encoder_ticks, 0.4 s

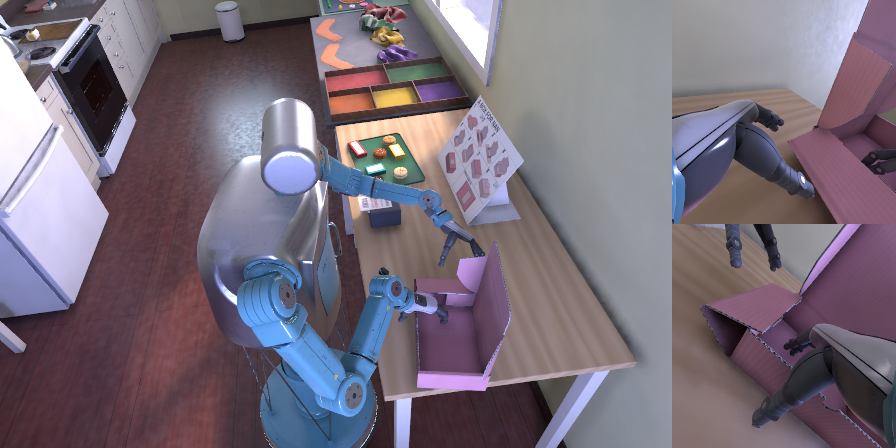R joints 29 15 -65 112 -2 -86 64, 382 3 36, -2 8 -100, 100 10 -1, 96, tips 15 -12 123, 22 105 124, 4 106 126. L joints 21 37 -24 91 83 -44 13, 499 164 89, -8 -79 -61, -99 11 0, 96, tips 15 8 124, 21 -106 124, 4 -106 125. Torso joints 345. Base. Camera 314 -747 1166, -14 70 -70, 99 10 -9
2381,2224,1303,3323,2025,1066,2781,96,15,-12,123,22,105,124,4,106,126,2284,2472,1775,3088,2992,1552,2200,96,15,8,124,21,-106,124,4,-106,125,345,0,0,2048

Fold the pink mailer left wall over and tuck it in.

2405,2285,1316,3341,2086,1013,2707,96,15,-11,123,22,105,124,4,106,125,2209,2430,1788,3028,2968,1664,2159,96,16,12,123,21,-106,124,4,-106,125,345,0,0,2048
